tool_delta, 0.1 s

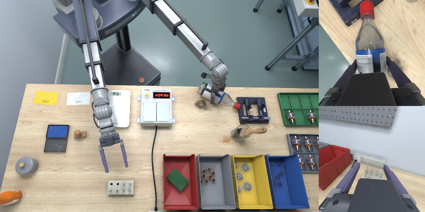R -143 918 60, 25 31 -92, -96 -1 -27, 72. L 365 1077 463, 19 98 -11, -49 0 -87, 80. Camera 1104, 4 94 35, 100 -4 0

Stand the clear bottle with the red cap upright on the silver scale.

R500500500 L499500504500483500500
